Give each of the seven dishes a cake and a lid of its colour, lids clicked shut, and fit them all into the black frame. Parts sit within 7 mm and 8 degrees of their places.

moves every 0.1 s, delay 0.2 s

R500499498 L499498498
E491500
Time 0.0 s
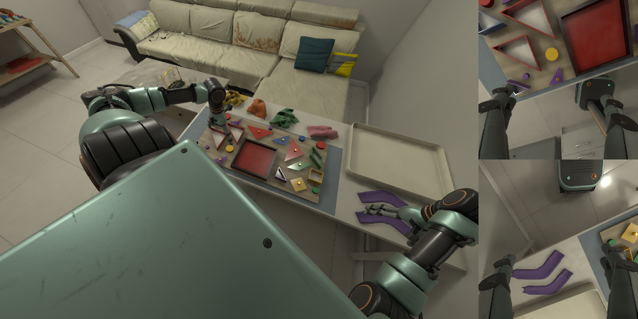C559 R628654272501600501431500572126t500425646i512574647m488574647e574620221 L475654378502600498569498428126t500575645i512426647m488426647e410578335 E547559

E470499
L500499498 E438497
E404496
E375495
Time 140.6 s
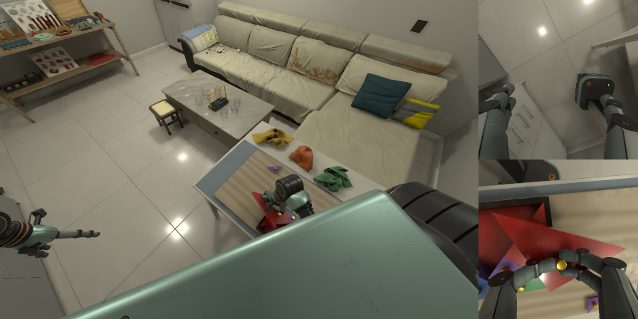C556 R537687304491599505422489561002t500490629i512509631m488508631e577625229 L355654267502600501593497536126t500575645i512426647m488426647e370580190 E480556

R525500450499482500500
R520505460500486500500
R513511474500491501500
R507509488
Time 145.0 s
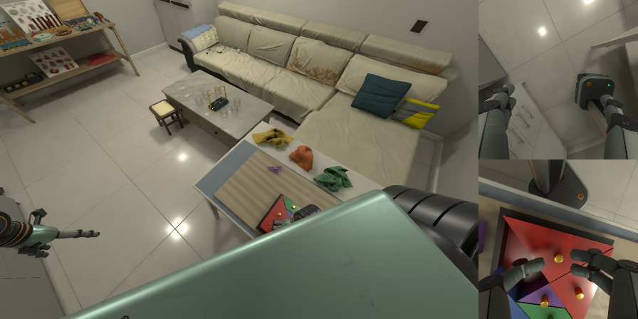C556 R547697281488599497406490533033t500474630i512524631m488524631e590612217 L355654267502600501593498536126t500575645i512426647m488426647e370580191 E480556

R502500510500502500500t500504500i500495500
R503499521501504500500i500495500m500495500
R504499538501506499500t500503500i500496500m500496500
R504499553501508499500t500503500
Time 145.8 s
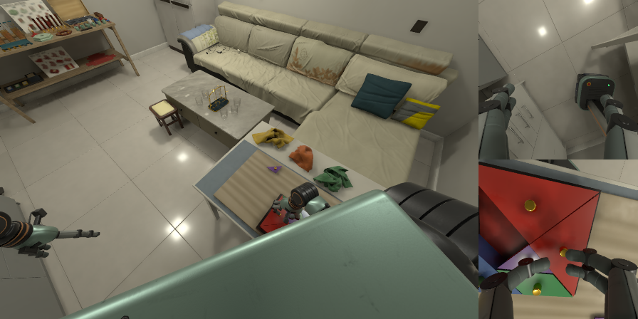C556 R549697310490599501413491548020t500480630i512518631m488517631e592621241 L355654267502600501593498536126t500575645i512426647m488426647e370580190 E480556

R503501566501511498500t500501500i500501500m500501500
R503500564502510498500t500501500
R502499564502510498500
R503500565501511498500
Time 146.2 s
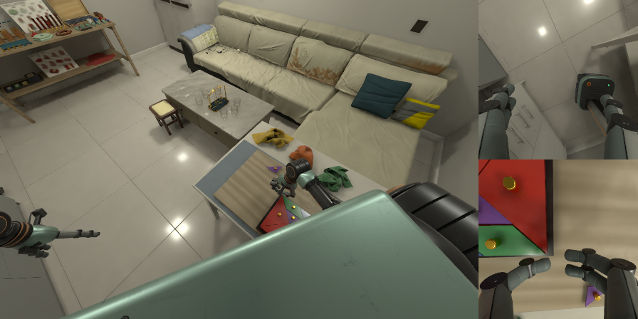C556 R550697337493600503421492560018t500482629i512517630m488517630e584627262 L355654267502600501593498536126t500575645i512426647m488426647e370580190 E480556

R503506563501510498500
R504514559502509498500
R503519545502507499500
R503520529501505499500
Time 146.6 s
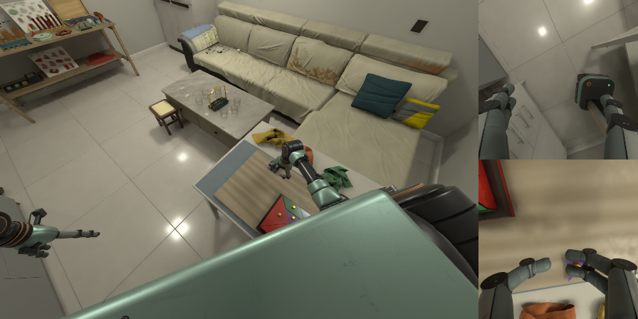C556 R551700364496600505430494571018t500482629i512517630m488517630e572626285 L355654267502600501593498536126t500575645i512426647m488426647e370579190 E480556

R502513513
hold
hold
hold
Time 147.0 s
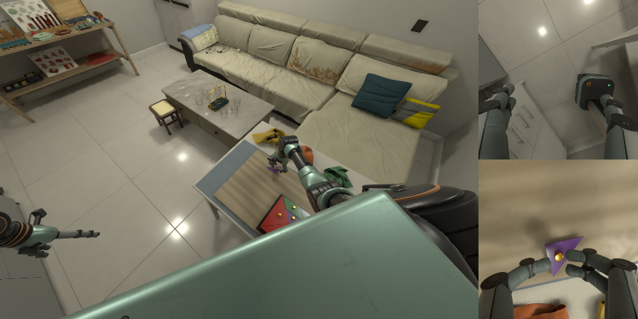C556 R552706372497600505433494574018t500482629i512517630m488517630e567623293 L355654267502600501593498536126t500575645i512426647m488426647e370579190 E480556

R502505500
R503511501
R502513500
R501511499t500503500i500497500m500497500
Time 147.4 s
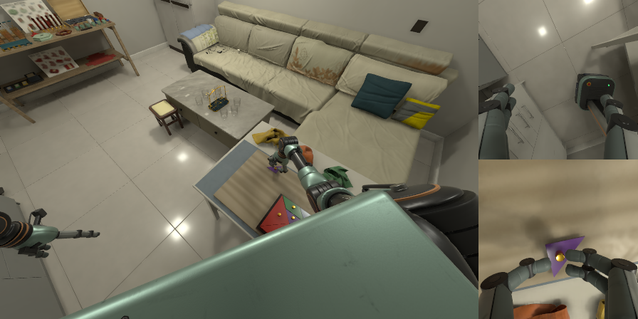C556 R553708372497600506433494574018t500482629i512517630m488517630e566623294 L355654267502600501593498536126t500575645i512426647m488426647e370579190 E480556

R501507499t500502500i500499500m500499500
R501504499t500503500i500497500m500497500
Rt500504500i500495500m500496500
hold
